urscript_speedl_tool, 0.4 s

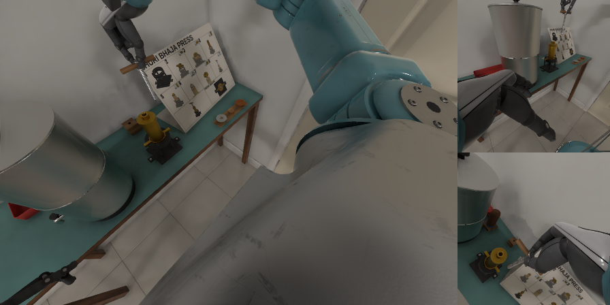R -225 215 399, 0 100 0, -90 0 43, 2, tips 15 35 124, 16 58 125, 6 45 63. L -307 417 -74, 58 75 33, 50 0 -87, 91, tips 15 12 123, 19 -106 124, 4 -82 122. Base. Camera 569, 0 85 53, 100 0 0

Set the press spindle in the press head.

speedl(in_tool([0.000, 0.000, 0.000, 0.00, 0.00, 0.00]), a=5) # right
rq_move(255) # right
set_thumb([0.000, 0.000, 0.000]) # right
set_index([0.000, 0.000, 0.000]) # right
set_middle([0.000, 0.000, 0.000]) # right
speedl(in_tool([0.000, 0.000, 0.000, 0.00, 0.00, 0.00]), a=5) # left
rq_move(64) # left
set_thumb([0.000, 0.000, 0.000]) # left
set_index([-0.004, 0.000, 0.000]) # left
set_middle([0.003, 0.045, -0.077]) # left
set_base([0.000, 0.000, 0.000])
